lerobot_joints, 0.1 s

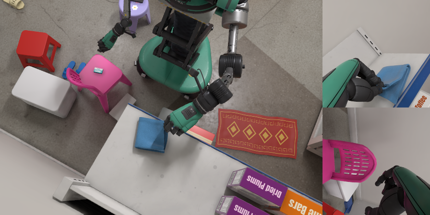R joints -28 36 -17 102 -60 -47 46, 309 -399 578, 20 -76 -61, 96 26 -1, 34, tips 15 13 125, 15 80 126, 7 43 74, -10 40 66, -21 39 60. L joints 81 23 -10 73 50 -82 -15, 694 228 1186, 38 -21 -90, -79 43 -44, 0, tips 15 -42 125, 23 -50 126, 6 -44 124, -10 -43 56, -22 -42 51. Torso joints 212. Camera 909 293 2189, -25 -11 -96, -47 88 2
{"right_j1.pos": -27.5, "right_j2.pos": 35.8, "right_j3.pos": -16.6, "right_j4.pos": 101.8, "right_j5.pos": -59.9, "right_j6.pos": -47.1, "right_j7.pos": 45.6, "right_grip.pos": 35, "right_thumb_x.pos": 15.1, "right_thumb_y.pos": 13.1, "right_thumb_z.pos": 124.5, "right_index_x.pos": 15.1, "right_index_y.pos": 80.3, "right_index_z.pos": 125.7, "right_middle_x.pos": 6.5, "right_middle_y.pos": 43.4, "right_middle_z.pos": 73.8, "right_ring_x.pos": -9.7, "right_ring_y.pos": 40.3, "right_ring_z.pos": 65.8, "right_little_x.pos": -21.0, "right_little_y.pos": 38.6, "right_little_z.pos": 59.8, "left_j1.pos": 81.4, "left_j2.pos": 22.9, "left_j3.pos": -10.3, "left_j4.pos": 73.2, "left_j5.pos": 50.1, "left_j6.pos": -82.3, "left_j7.pos": -14.6, "left_grip.pos": 0, "left_thumb_x.pos": 15.0, "left_thumb_y.pos": -42.3, "left_thumb_z.pos": 124.7, "left_index_x.pos": 23.3, "left_index_y.pos": -50.2, "left_index_z.pos": 125.6, "left_middle_x.pos": 5.8, "left_middle_y.pos": -44.2, "left_middle_z.pos": 124.0, "left_ring_x.pos": -10.5, "left_ring_y.pos": -43.3, "left_ring_z.pos": 55.7, "left_little_x.pos": -22.0, "left_little_y.pos": -42.0, "left_little_z.pos": 51.0, "t1.pos": 212.0}

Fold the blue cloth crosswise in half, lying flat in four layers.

{"right_j1.pos": -27.5, "right_j2.pos": 35.8, "right_j3.pos": -16.6, "right_j4.pos": 101.8, "right_j5.pos": -59.9, "right_j6.pos": -47.1, "right_j7.pos": 45.6, "right_grip.pos": 35, "right_thumb_x.pos": 15.1, "right_thumb_y.pos": 13.1, "right_thumb_z.pos": 124.5, "right_index_x.pos": 15.2, "right_index_y.pos": 81.1, "right_index_z.pos": 125.7, "right_middle_x.pos": 6.5, "right_middle_y.pos": 43.5, "right_middle_z.pos": 73.7, "right_ring_x.pos": -9.7, "right_ring_y.pos": 40.0, "right_ring_z.pos": 65.7, "right_little_x.pos": -20.7, "right_little_y.pos": 38.6, "right_little_z.pos": 60.0, "left_j1.pos": 80.4, "left_j2.pos": 22.9, "left_j3.pos": -11.3, "left_j4.pos": 77.1, "left_j5.pos": 46.7, "left_j6.pos": -82.3, "left_j7.pos": -9.6, "left_grip.pos": 0, "left_thumb_x.pos": 19.9, "left_thumb_y.pos": -77.5, "left_thumb_z.pos": 105.7, "left_index_x.pos": 18.3, "left_index_y.pos": -32.3, "left_index_z.pos": 117.1, "left_middle_x.pos": 3.8, "left_middle_y.pos": -30.5, "left_middle_z.pos": 114.6, "left_ring_x.pos": -10.7, "left_ring_y.pos": -43.7, "left_ring_z.pos": 55.4, "left_little_x.pos": -21.3, "left_little_y.pos": -41.2, "left_little_z.pos": 51.3, "t1.pos": 212.0}
